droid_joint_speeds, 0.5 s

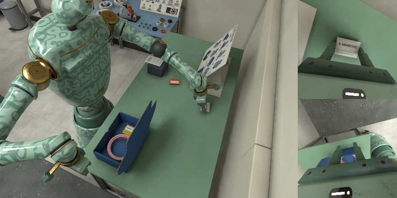R joints 67 78 -47 112 133 -127 -18, 424 -419 972, 1 0 -100, -100 -9 -1, 36. L joints 77 17 -68 41 73 -79 64, 715 253 798, 34 10 -93, 29 -96 0, 69. Torso joints 275. Base. Camera 782 -504 1726, -32 54 -78, 86 51 -1

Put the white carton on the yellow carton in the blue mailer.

[0.00, 0.00, 0.00, 0.00, 0.00, 0.00, 0.00, 0.67, -0.01, 0.09, 0.01, 0.21, 0.02, -0.09, 0.10, 0.41, 0.000, 0.000, 0.000, 0.000]
